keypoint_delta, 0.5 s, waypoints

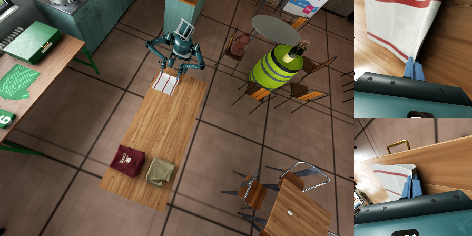R 45 1905 1446, -18 85 -50, 30 53 79, 3. L 290 1906 1357, -19 84 -51, 28 54 79, 2. Base. Camera 2724, 14 93 35, 99 -15 0

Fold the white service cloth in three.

R513518530499498500496494493 L512518530496495492499499499 B500500500
